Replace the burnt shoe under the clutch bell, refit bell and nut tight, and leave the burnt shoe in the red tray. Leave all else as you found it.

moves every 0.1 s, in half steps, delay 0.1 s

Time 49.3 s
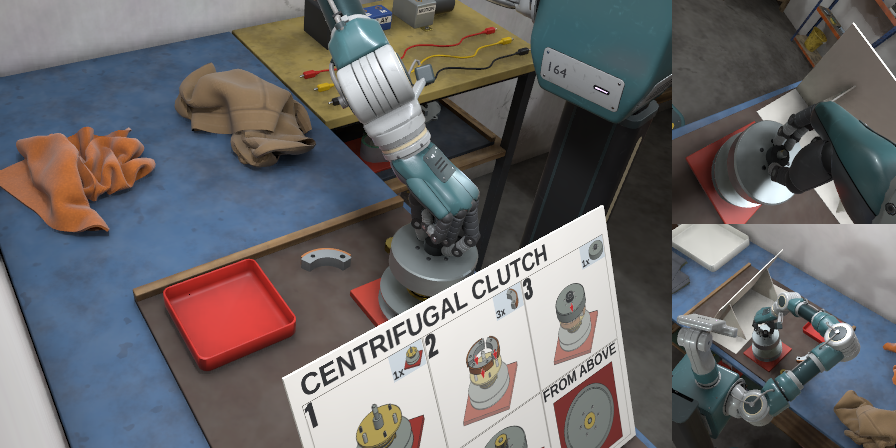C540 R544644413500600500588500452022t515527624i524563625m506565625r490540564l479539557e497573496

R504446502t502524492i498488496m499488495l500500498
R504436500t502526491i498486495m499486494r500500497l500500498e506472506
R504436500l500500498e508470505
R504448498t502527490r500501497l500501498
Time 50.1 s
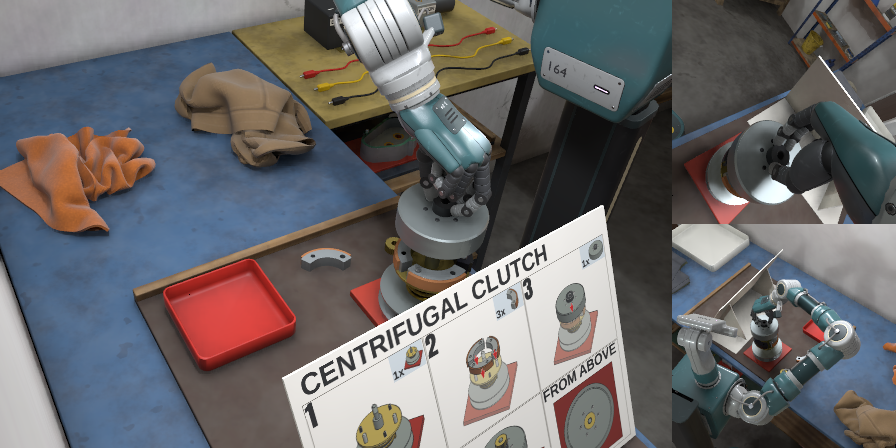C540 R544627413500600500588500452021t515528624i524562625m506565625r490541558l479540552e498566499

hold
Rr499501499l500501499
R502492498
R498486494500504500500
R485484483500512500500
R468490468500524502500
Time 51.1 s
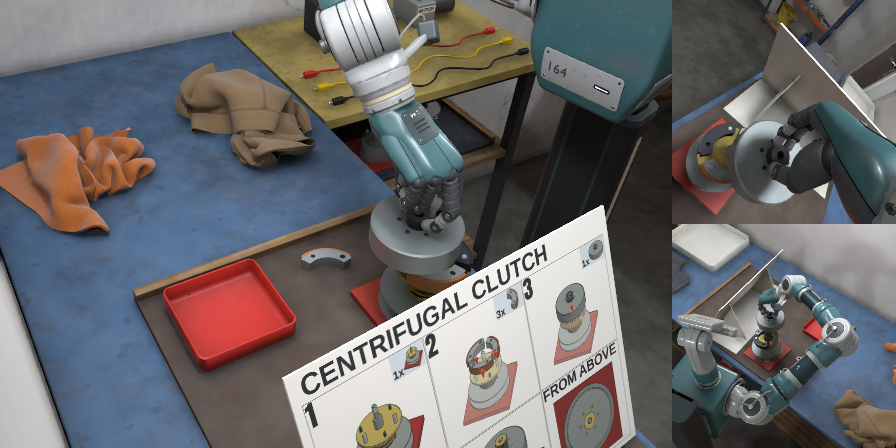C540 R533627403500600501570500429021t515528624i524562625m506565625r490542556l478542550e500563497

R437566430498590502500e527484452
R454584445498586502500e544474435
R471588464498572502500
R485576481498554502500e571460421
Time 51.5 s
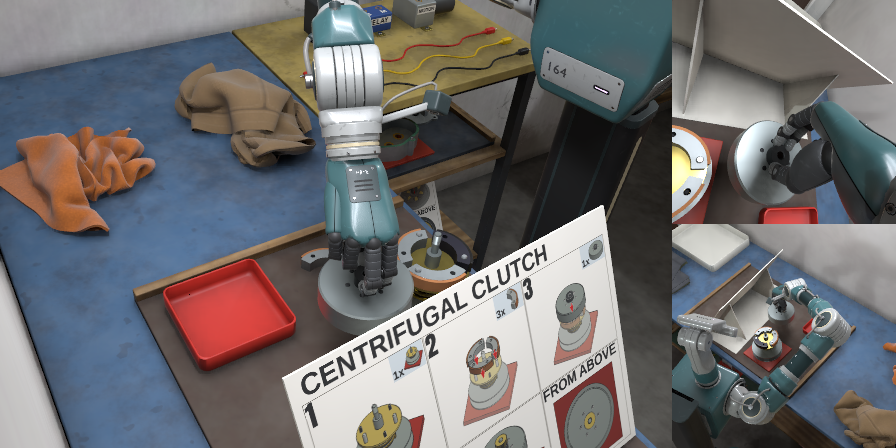C540 R520641389501600501517501401021t515528624i524562625m506565625r490542556l478542550e506559488

R491568491498540502500e557482432
R498564498498526502500e529512450
R502562500500512502500m500485493r500501500e502536468
R502556502500504500500e485546483
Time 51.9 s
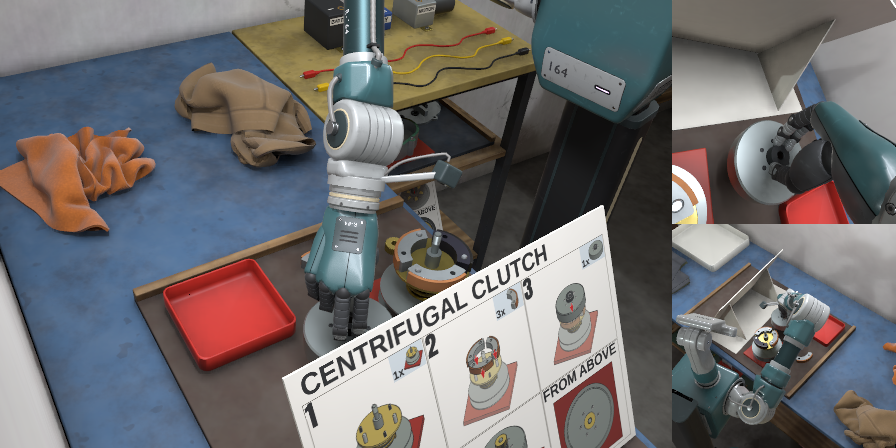C540 R517656386500600500486500401021t515528624i524562625m506565625r490542556l478542550e517555474

R502546500e476550494
R502530502e474544502
R502520502t503524492i498488496m499487494e478534506
R502510502t501511498i499495499m499494498e484524505
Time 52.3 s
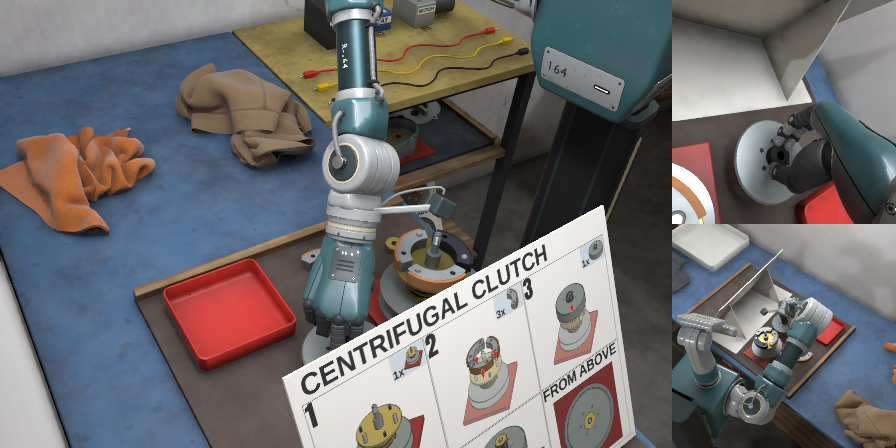C540 R517666386501600500485500401021t515528624i524562625m507565625r490543556l478542550e512564473

Rt499500500i500501500m500501500e488518505
Rt500499500
Rt500499500i500502500m500502500
Rt500499500i500502500m500502500
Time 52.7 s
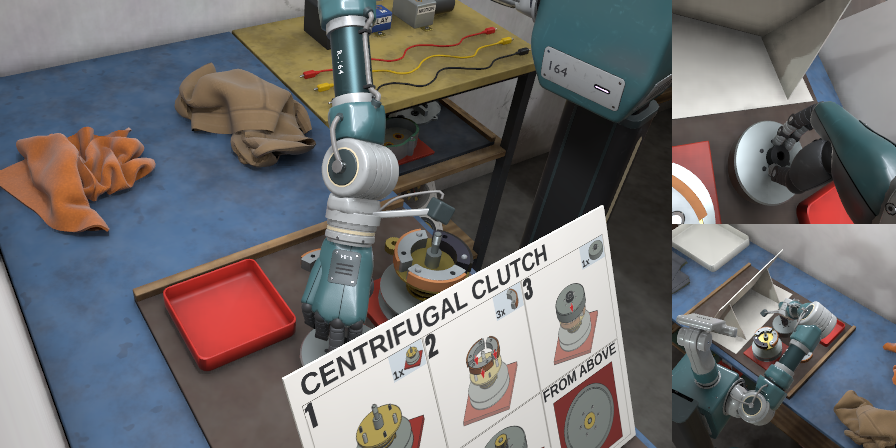C540 R517667386501600500485500401024t515526625i525564625m507566625r490543556l478542550e510567474

Rt500497500i500504500m500504500
Rt500491499i500510500m500509500r500498504l500498504
Rt500491500i499512500m500510500r500499504l500499503
Rr500498507l501498506
Rl501499502
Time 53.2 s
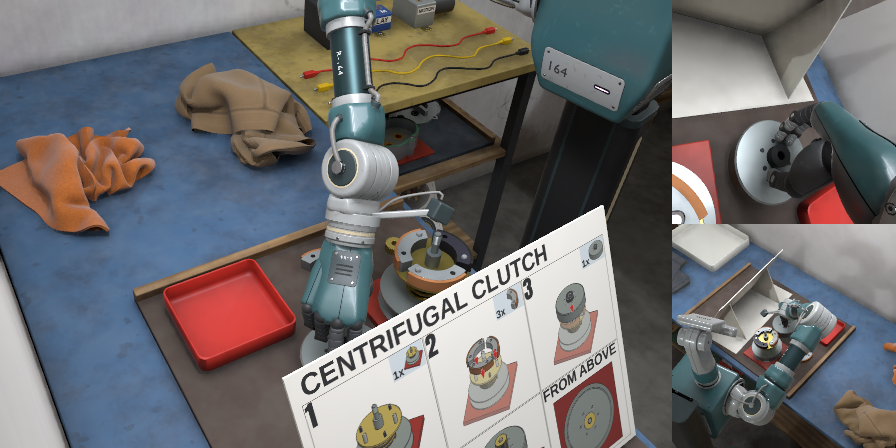C540 R517667386501600500485500401041t515518624i524573625m507575625r490541559l478540553e510567474

Rr500500503l500500502
R504494502m499500500r500500502l500500502
R502486500r500500502e493502509
R502470500500498502500r500500502e485502519
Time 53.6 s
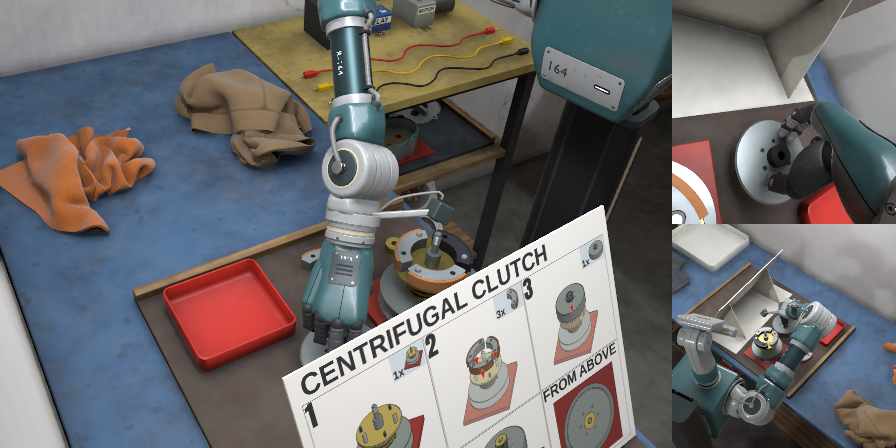C540 R517667386501600500485500401048t515515624i524578625m507578625r490541564l478540557e510567474

R504450504500494500500l501500502e476504534
R513438509502480500500r500500501e465512549
R525438518504460500500e452542557
R536446524506444502500t500502500i500499500m500499500e448568556
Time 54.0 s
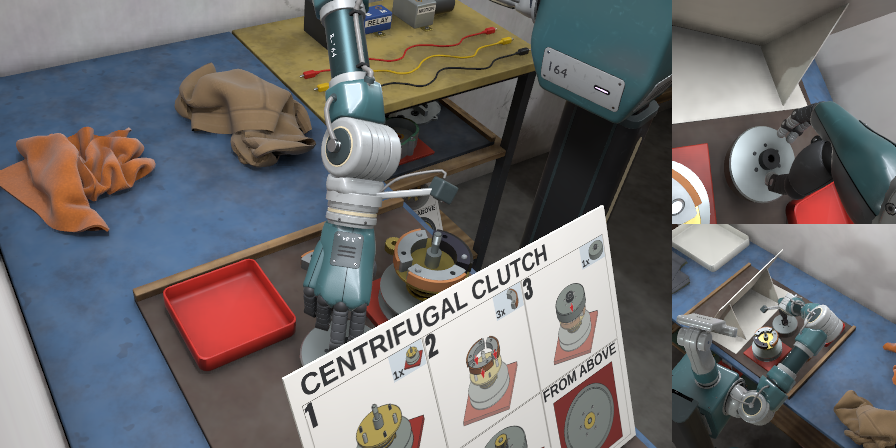C540 R517658387500600500490501400048t515515624i524578625m506578625r490541566l479539559e506567481

R546452531508428501500t500505500i500495500m500495500e455586545
R555454536510414503500t500505500e473576520
R565460542510404503500t500505500i500495500m500495500e490552501
R571460545510400505500t500504500i500495500m500495500e503530482
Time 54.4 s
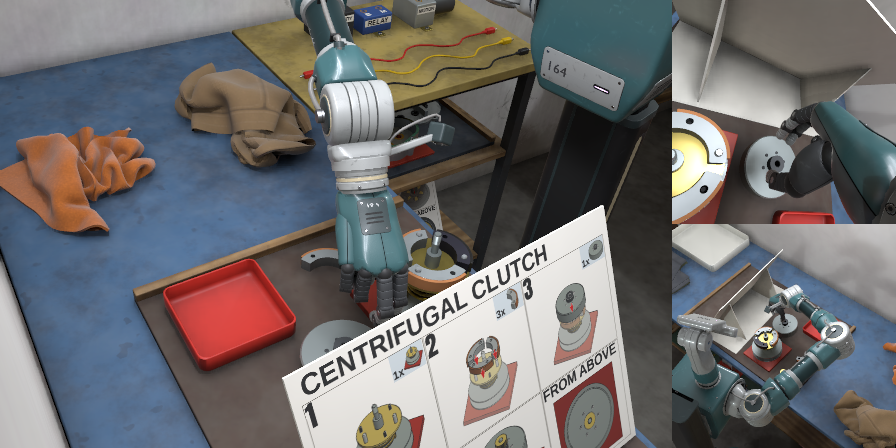C540 R525648393497600506537506407040t515519625i524574625m506574625r490541566l479539559e497580490

R574462549509400507500t500504500m500495500e510514471
R572462551507402510500t500502500i500499500m500499500e514500469
R570468553507404510500t501508498i500497499m500497499r500500499l500500499e518496465
R568474553505406510500t500501500i500499500m501500500r500499500l500499500e519496463
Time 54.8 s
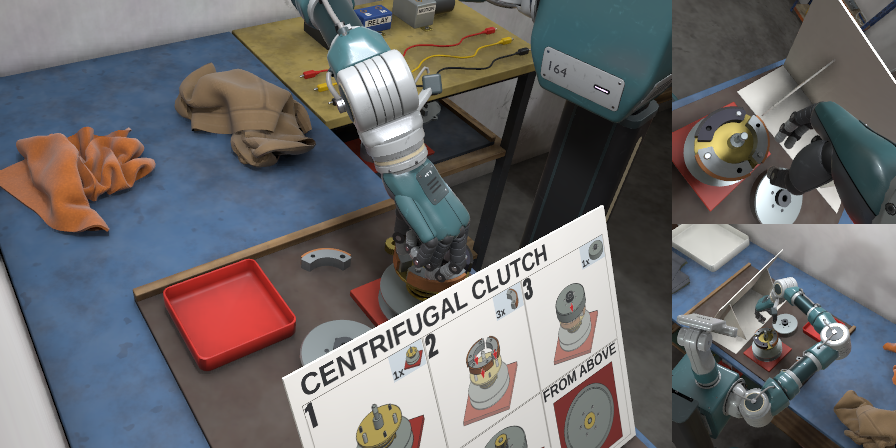C540 R539640403488599506587513452031t515523625i524569625m506569625r490541566l479539559e498583486

R564484550505420508500t500506499i500497500m500496499r500500499l500500499e518498467
R557490544503436508500t501511497i499494499m500494498r500500497l500500498e514494475
R542500533502460506500t500499500i500501500m500501500r500500501l500500501e511498481
R527510520500478504500m500503501r500500501e505504490
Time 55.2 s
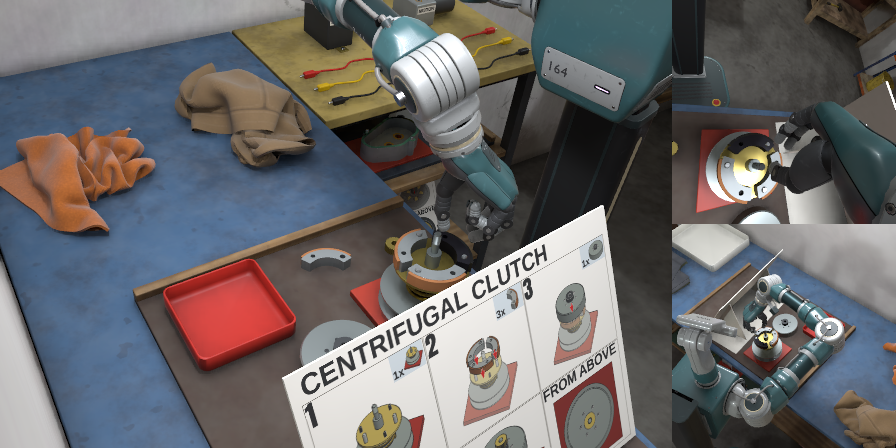C540 R549636411481598499598519501024t515528624i524567625m506567625r490540565l478539559e501582481

R515512509t499492502r500500502e502506496
R506506504500498500500
hold
R502500500
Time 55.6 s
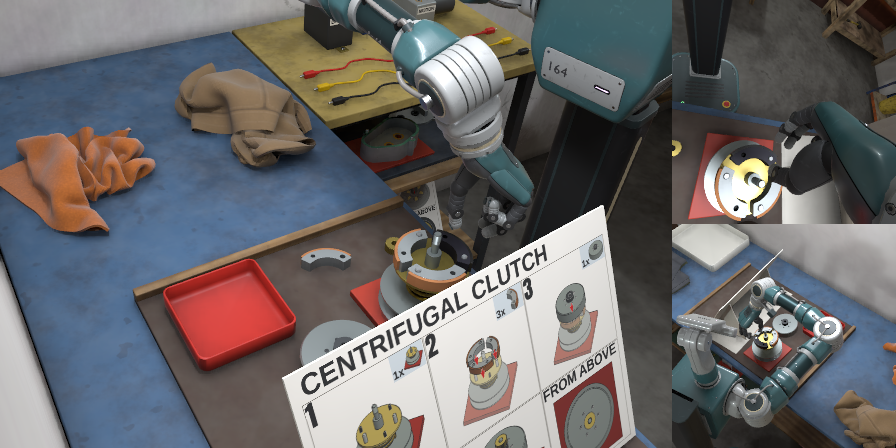C540 R554638415479598496597521516028t515525624i524568625m506568625r490540566l478539560e502582480

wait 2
R504506500
R504512500
R504526500
R504534500
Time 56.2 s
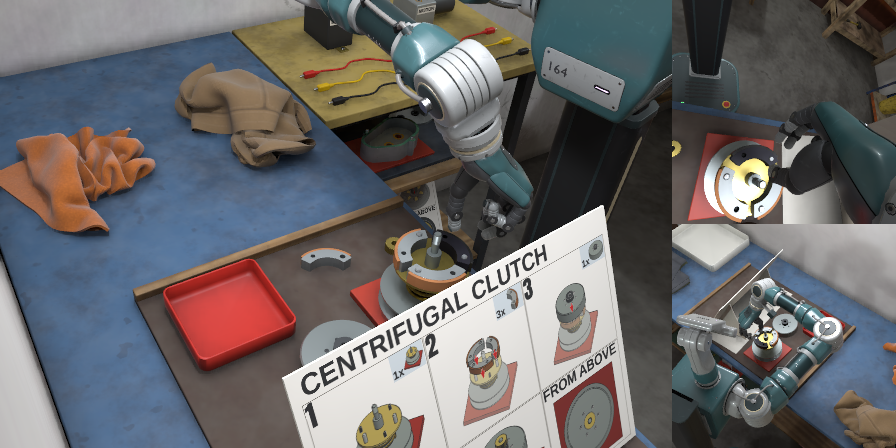C540 R554639415480598497597521516028t515525624i524569625m506568625r490540566l478539560e502583479

R504542500500502500500
R504542500
R502536500e500512498
R502530500t500503500i500498500m500498500
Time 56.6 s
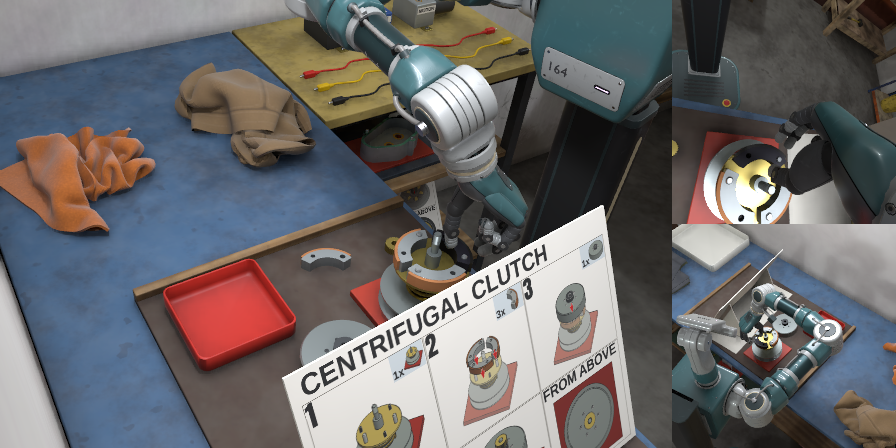C540 R554646415480598497597521515028t515525624i524569625m506568625r490540566l478539560e501588479

R502518500t500505500i500496500m500496500
R502512502t500505500m500496500
R502504500t500505500i500496500m500496500
Rt500499500i500496500m500496500
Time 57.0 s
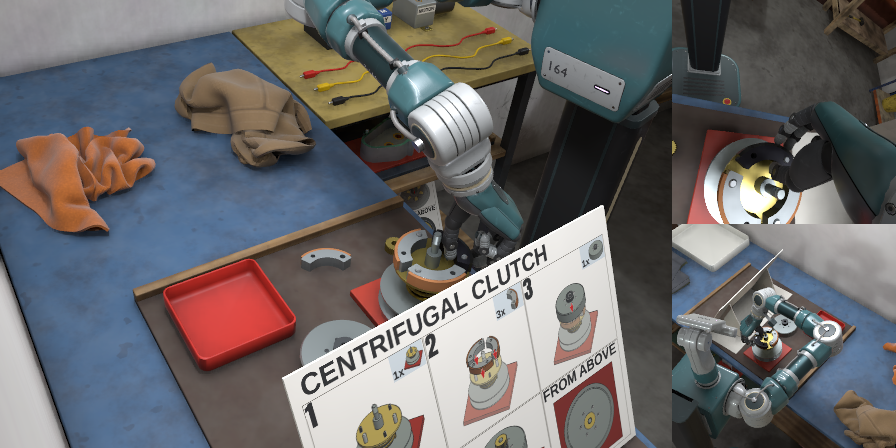C540 R554651415480598497597521515021t515529624i524565625m506565625r490540566l478539560e501589479

R504500500i500496500m500501500
Rt500505499i500499500m500499500
Rt501514496i499497498m500496498r500500498l501501498
Rt502521494i499494498m500492497r500500497
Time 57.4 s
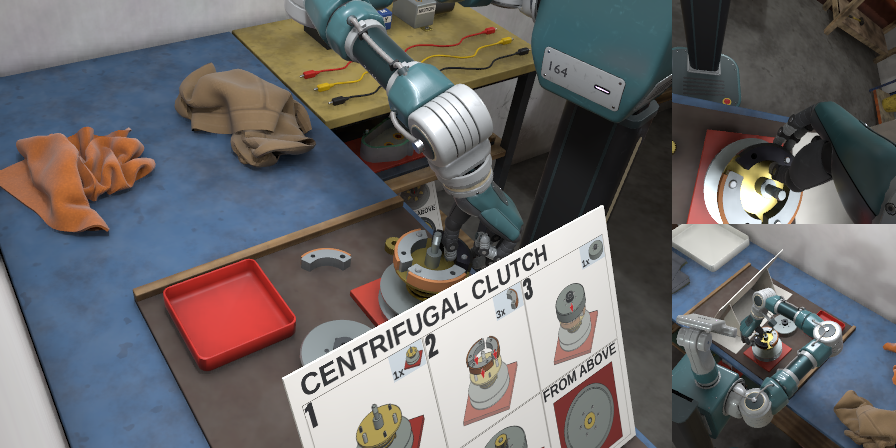C540 R554651415480598497597521515019t515529624i524563625m506564625r490540566l478539560e501589479

R504494500t502521493i499492497m500491496l501500497
R504488502t502519494r500500497l501500497
R504476502r500500497
R504464502r500500497l500500498
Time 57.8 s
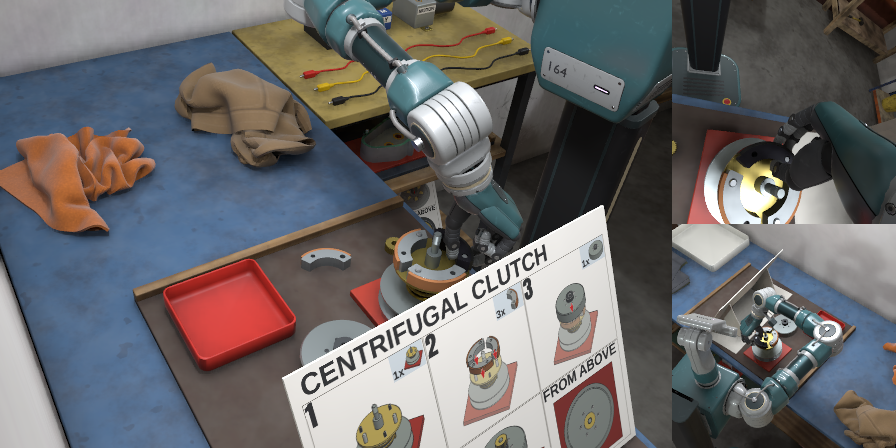C540 R554650415480598497597521515016t515532624i524563625m507563625r490540562l479540556e501589479

R504454500r500500497l500500498
R504450500
R504456498r500501497l500501498
R502466498
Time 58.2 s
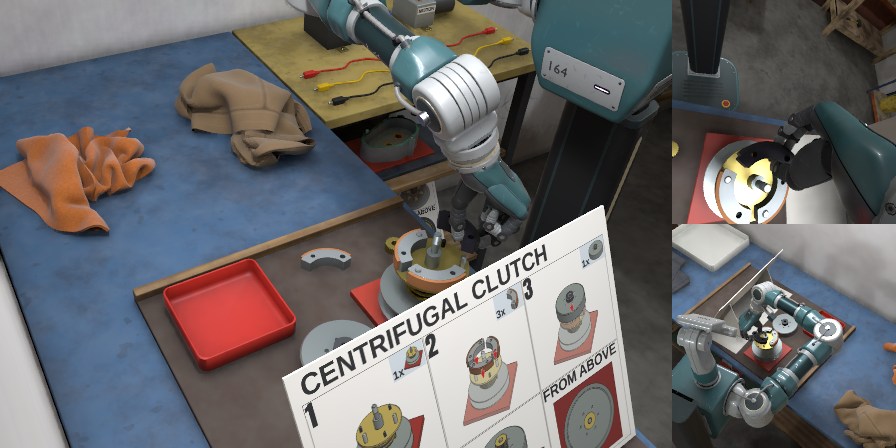C540 R554641415480598497597521515016t515532624i524563625m507563625r490540559l479540554e502585479

R502482500
Rr500501498l500501498e502488500
hold
R504498500
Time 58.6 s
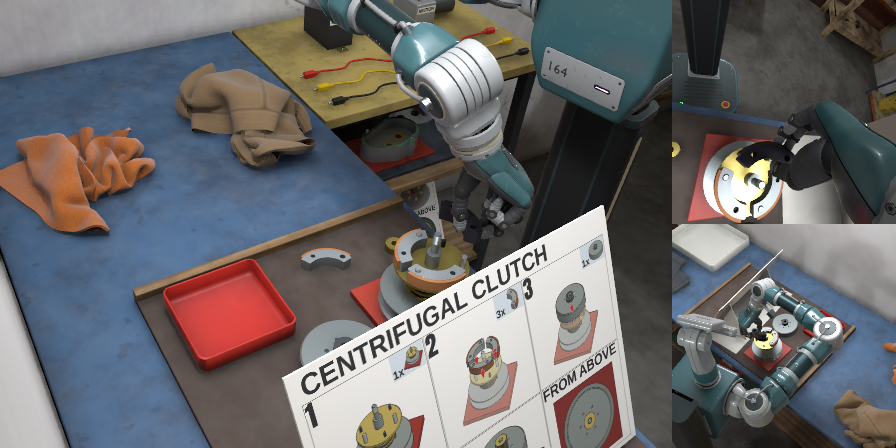C540 R554638415480598497597521515016t515532624i524563625m507563625r490541557l478541552e502583479

Rr499502499
hold
R502498500
R500490500
R492482499500502500500
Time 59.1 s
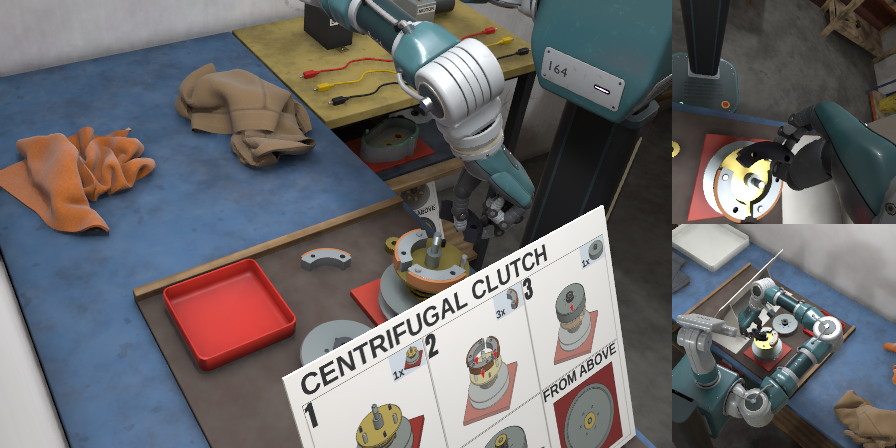C540 R554638415480598497597521515016t515532624i524563625m507563625r490543556l478542551e502582479

R472476496500506500500
R449478492502510500500
R423488483502522500500
R404500477500532498500
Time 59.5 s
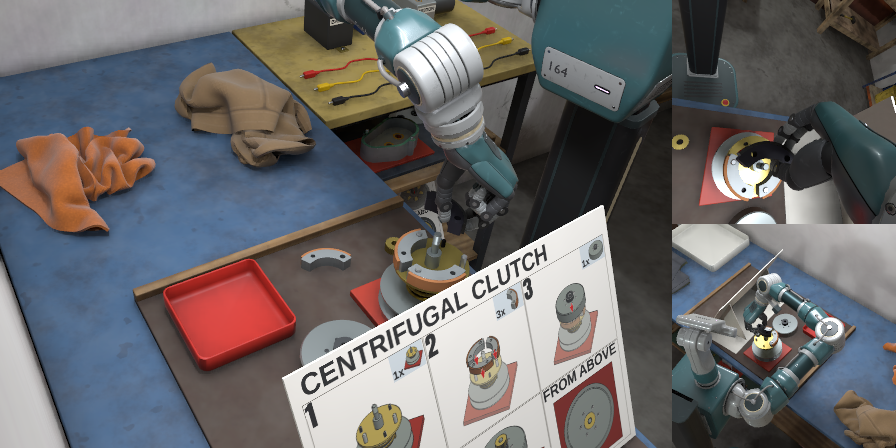C540 R547634414480598498597520510016t515532624i524563625m507563625r490543556l478542551e501581482

R388512476500540498500e484512527
R382520476500542498500e486512527
R382524476500544498500e489516519
R386528476498544498500e491524515
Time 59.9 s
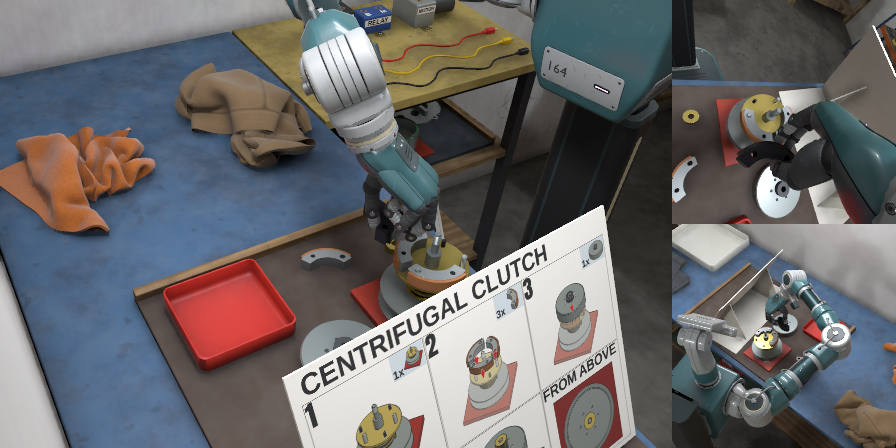C540 R524637409482598504597518482016t515532624i524563625m507563625r490543556l478542551e498584487

R388534476498544498500e496522502
R388538476498544500500
R388544476498544500500
R392550477498544500500
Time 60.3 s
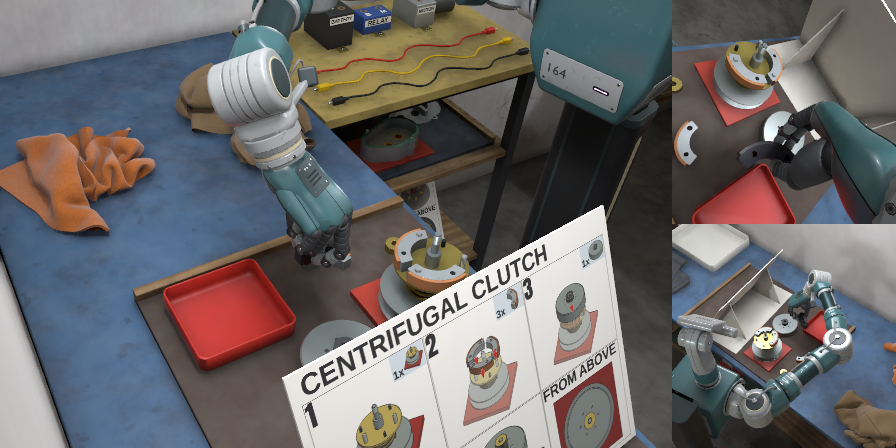C540 R500644404486599508587516453016t515532624i524563625m507563625r490543556l478542551e497588489

R402558477498542498500
R414560478498538500500
R437564484498530500500e517536463
R457566491498520502500
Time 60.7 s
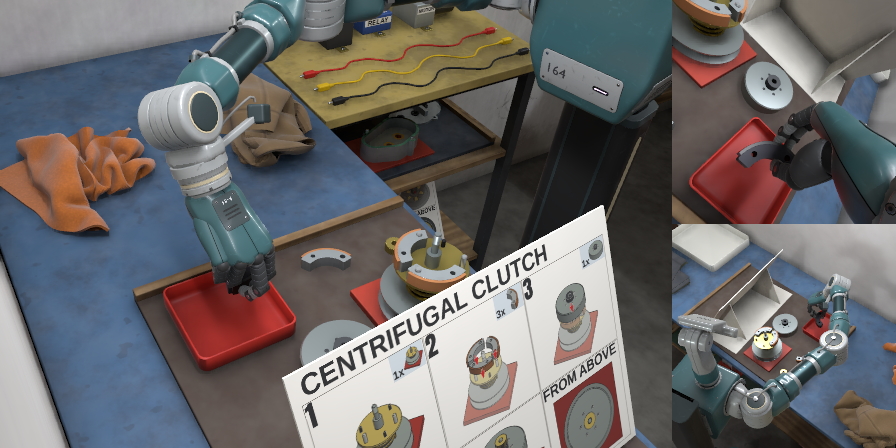C540 R482655401490599510572514432016t515532624i524563625m507563625r490543556l478542551e498596484

R480564497500510502500
R492560501500504502500
R500548500
R502536502
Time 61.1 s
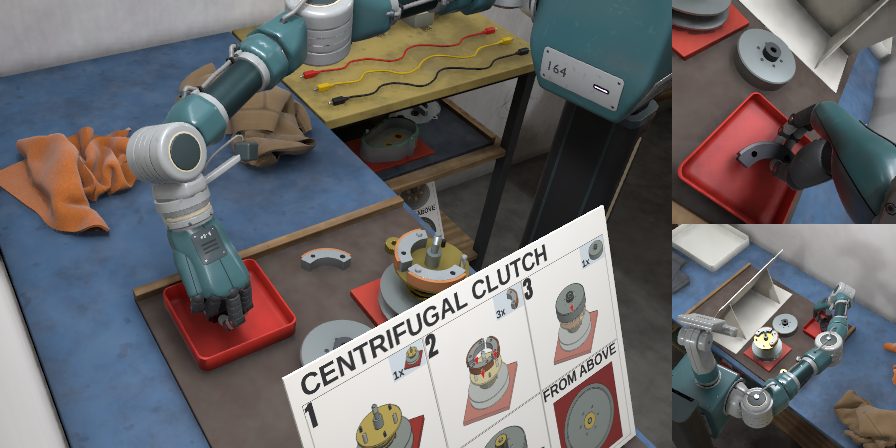C540 R475669399491599511565514425016t515532624i524563625m507563625r490543556l478542551e501603479

R504522502
R504514502t501514496i499493498m499493498
R504506502t500505499i500498499m500498499
Rt500499500i500501500m500501500
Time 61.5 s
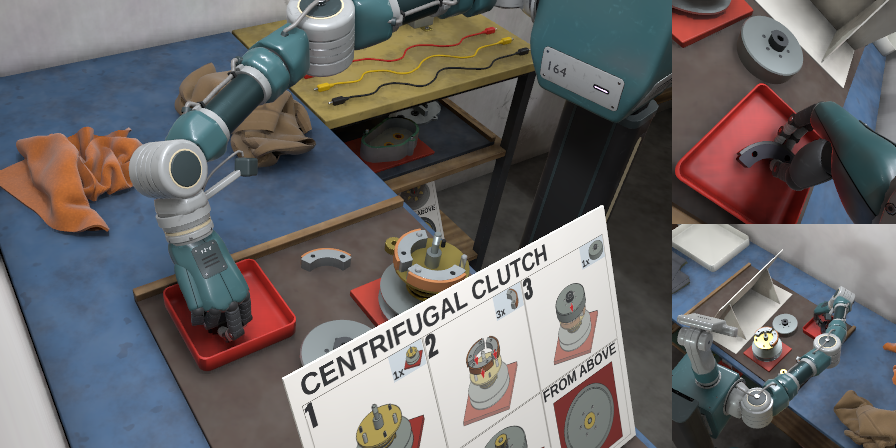C540 R475674400491599511565514426016t515532624i524563625m507563625r490543556l478542551e502607478

Rt500499500i500502500
Rt500498500i500502500m500502500
Rt500498500i500503500m500502500
Rt500494500i500506501m500506500r500499501l500499501
Rt500493500i500509501m500507500r500499502
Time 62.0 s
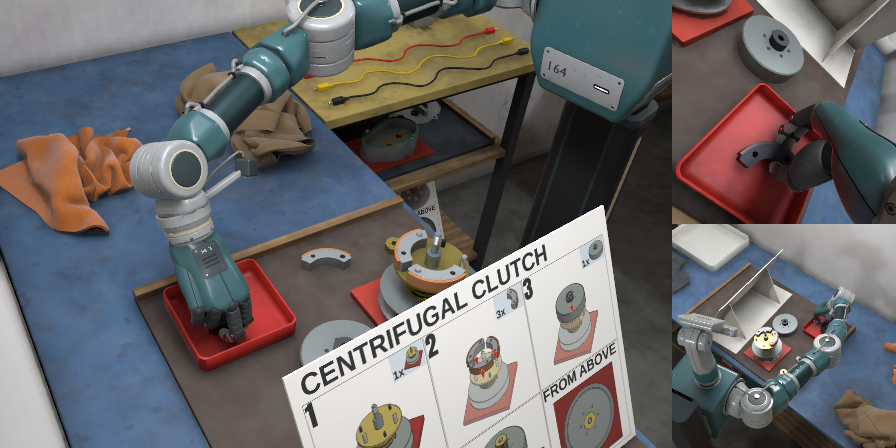C540 R475674400491599511565514426022t515529624i524566625m507566625r490543556l478542551e502607479

Rt500494500i500510500r500498506l501498505
Ri500509500r500499504l501499504
R506498500i499507500r501497504l501498504
R506490500500500500500r500498503l500500504
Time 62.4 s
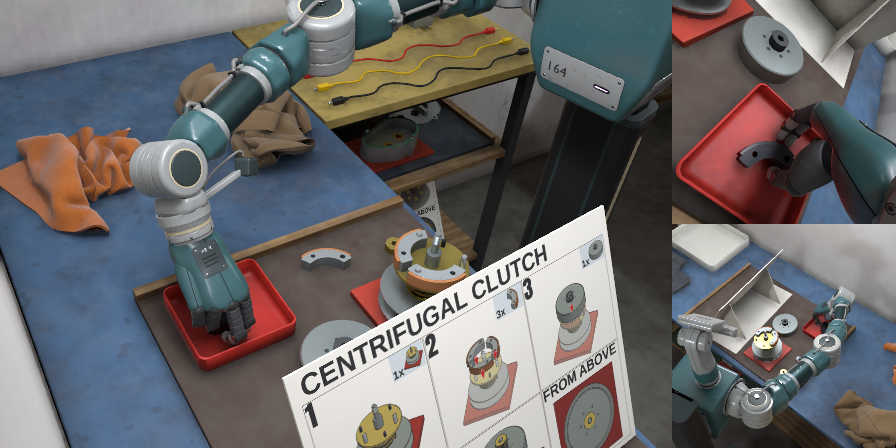C540 R475674400491599511565514426036t515522624i524574625m507572625r490541561l478539555e502607478

R504478502i500504501r500499503
R502452502i500498501r500500502
R500430502i501495500r500500502l501500501
R502406502i500494500r500501502e492450505
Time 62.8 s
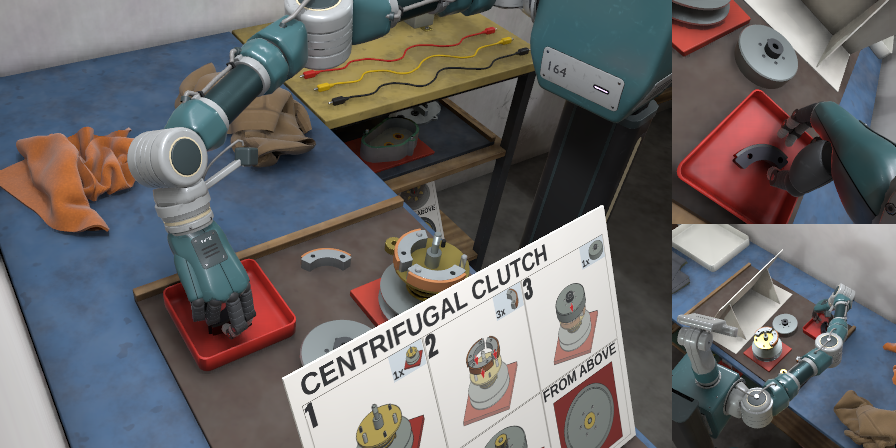C540 R475668399491599511565514426038t515522624i523577626m507572625r490539564l478539559e501605480

R502396502e494442500
R504400500
R504418498
R504442500
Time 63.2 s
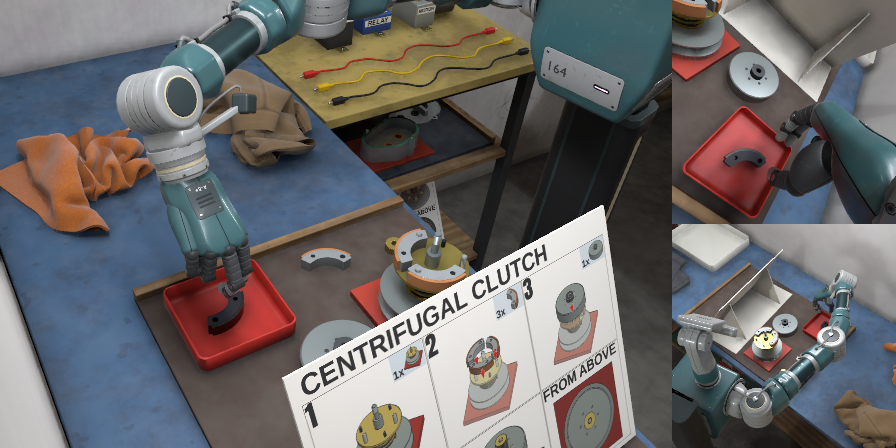C540 R475651400491599511565514426036t515522624i523572626m507572625r490540566l479539559e500594482

R504462500
R504480502
hold
hold
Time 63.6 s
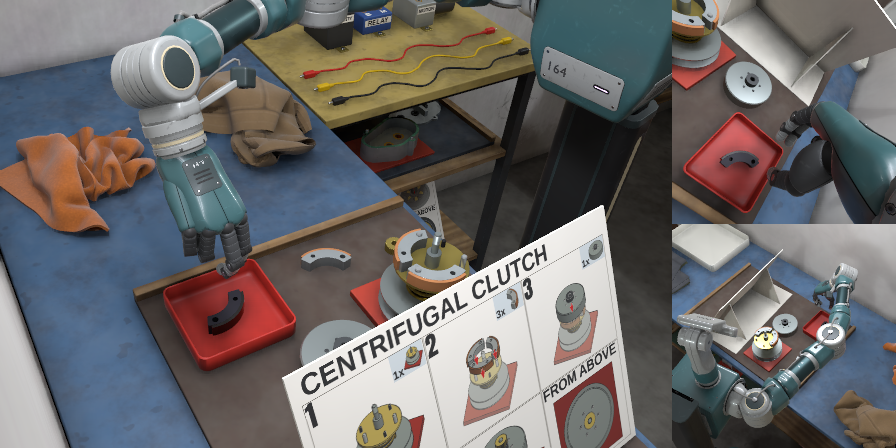C540 R475642399491599511565514426036t515522624i523572626m507572625r490540566l479539559e500590481

hold
B500504500
R504500502 B502514500
B505524500
B506526500
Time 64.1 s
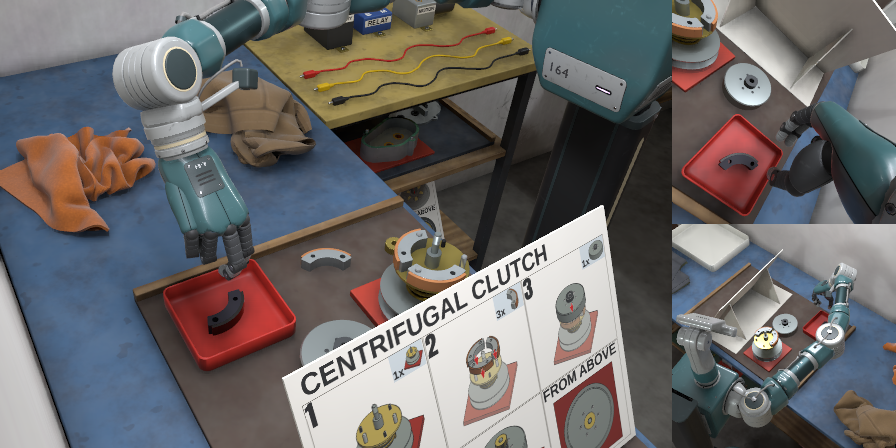C540 R476642398491599510565514425036t515522624i523572626m507572625r490540566l479539559e501590480

B504517500
hold
hold
hold
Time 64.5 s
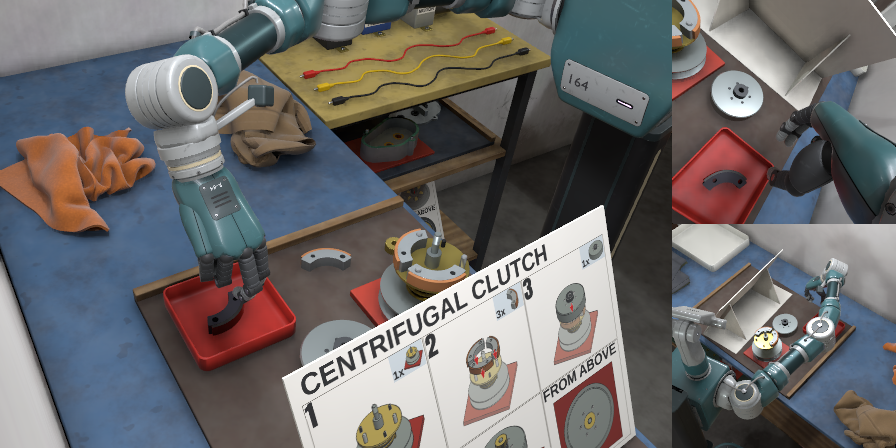C540 R481642391491599511565514426036t515522624i523572626m507572625r490540566l479539559e505590473

hold
hold
hold
hold
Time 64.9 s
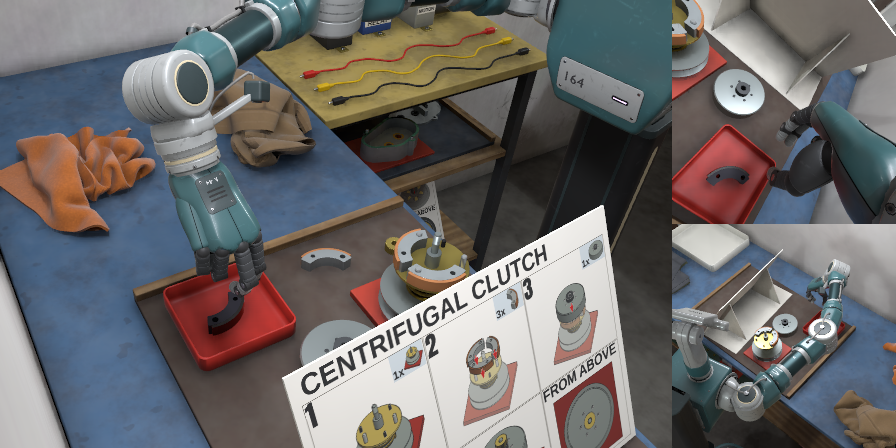C540 R480642392491599511565514426036t515522624i523572626m507572625r490540566l479539559e505590474

hold
R511502509500496500500
R517506517500490500500
R526514532500476502500
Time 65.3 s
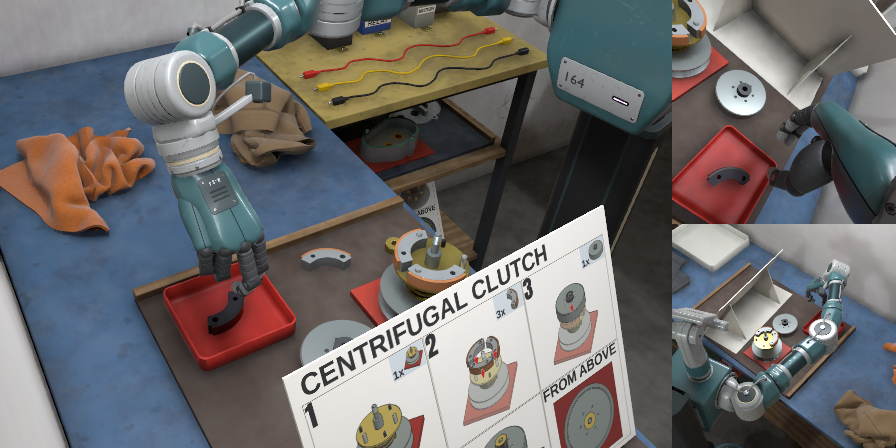C540 R480642392491599511566514426036t515522624i523572626m507572625r490540566l479539559e505590475

R535522544500458502500t500502500i500497500m499498500
R542528553502434502500i500498500m499499500
R546528557502416502500t501509498i500495499m500496499r500500498l500500499e497512508
R550532561502406502500t500501500i500499500m501500500r500500501l500500501e497508510
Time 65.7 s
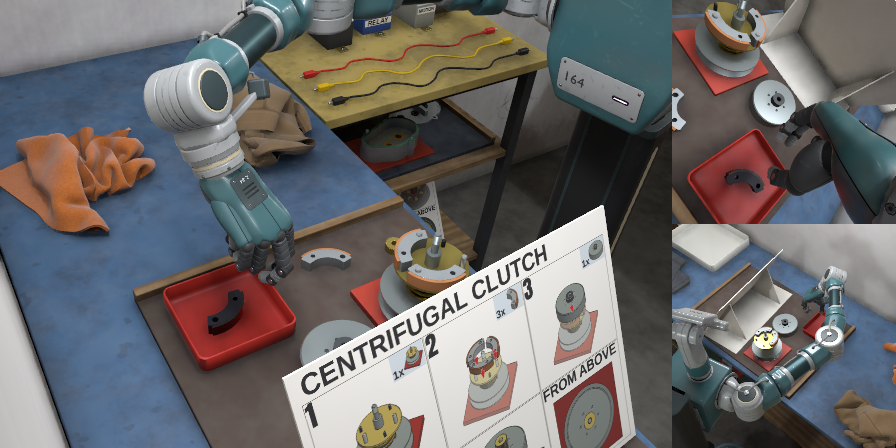C540 R487647402486599507587516454032t515523624i523570626m506571625r490540566l479539559e502592481

R553532565502402502500t500506499i500496499m500497499r500500499l500500499
R553534566502400502500t499498501i500501500m500499501r500500501l500500501
R551532565502398504500t500503500i500498500m500498500l501500500e493510517
R548532563500398504500t500497501i500502501m500500501l500500501e493504519
